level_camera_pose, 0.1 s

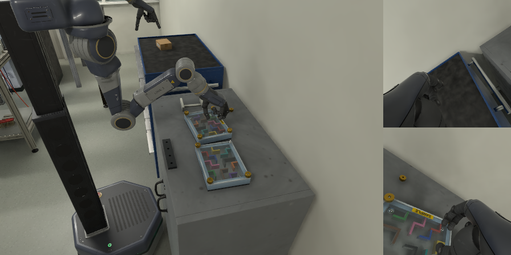R 89 551 810, 0 100 0, 100 0 9, 31, tips 15 24 124, 24 70 125, 6 70 125, -10 40 66, -22 39 59. L -221 341 1310, 0 100 0, -94 0 -33, 71, tips 15 12 123, 15 -104 124, 6 -44 74, -10 -41 66, -21 -39 60. Base. Camera 643, 0 60 80, 100 0 0
R522638453500600500600500509031t500500500i500500500m500500500r500500500l500500500 L445585577500600500406500467071t500500500i500500500m500500500r500500500l500500500 B500500500

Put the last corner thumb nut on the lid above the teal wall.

R528637462500600500599500516032t500499500m500501500r500500499 Lt500500501i500498500
